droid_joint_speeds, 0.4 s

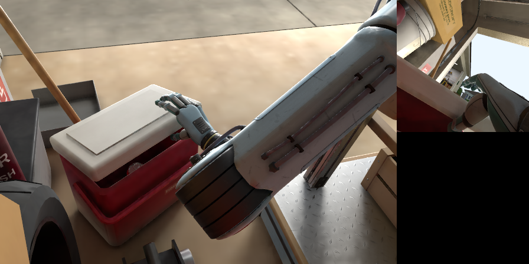R joints -21 110 -29 115 78 -77 49, 634 -375 361, 45 -76 -47, 24 -40 88, 92, tips 15 -7 124, 21 100 126, 4 100 125, -13 101 121, -28 100 104. Torso joints 330. Camera 766 324 988, -22 -69 -69, -96 26 4

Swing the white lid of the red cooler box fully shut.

[0.00, 0.08, 0.07, -0.13, 0.08, -0.04, -0.07, 0.05, 0.000, 0.002, -0.001, 0.000, 0.000, 0.000, 0.000, 0.000, 0.000, 0.000, 0.000, 0.000, 0.000, 0.000, 0.000, 0.000]
